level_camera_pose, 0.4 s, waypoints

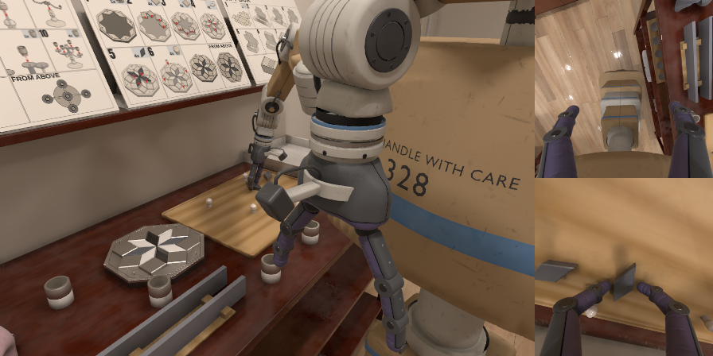R -39 492 1084, -19 98 6, -30 0 -95, 38, tips 0 -27 146, 0 27 147. L 66 244 279, 0 100 0, -64 0 77, 126, tips 0 75 146, 0 -74 147. Base. Camera 1276, 0 40 92, 100 -1 0
R490623521481598506470500405038t500500500i500500500 L517561320500600500436500577126t500500500i500500500 B500500500

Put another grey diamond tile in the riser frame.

R490623521481598506470500405026t500506500i500494500
